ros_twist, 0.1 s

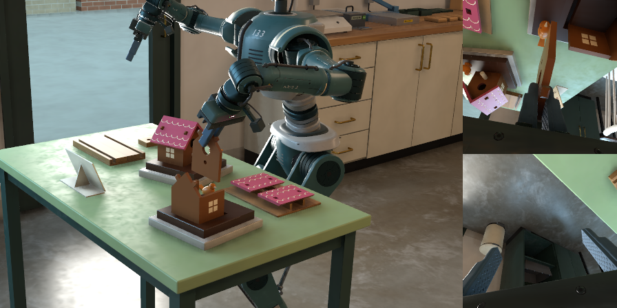R 428 -332 241, 40 -13 -91, 30 95 0, 110. L 416 513 188, 25 -50 -83, 89 45 0, 8. Base. Camera 880 2028 678, -31 -90 -31, -95 32 3

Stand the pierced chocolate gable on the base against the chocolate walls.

right_twist: {linear: {x: 0.000, y: 0.000, z: 0.000}, angular: {x: 0.00, y: 0.00, z: 0.00}}
right_gripper: {position: 0.110}
left_twist: {linear: {x: -0.039, y: 0.166, z: -0.052}, angular: {x: 0.00, y: 0.00, z: 0.00}}
left_gripper: {position: 0.000}
cmd_vel: {linear: {x: 0.000, y: 0.000}, angular: {z: 0.00}}
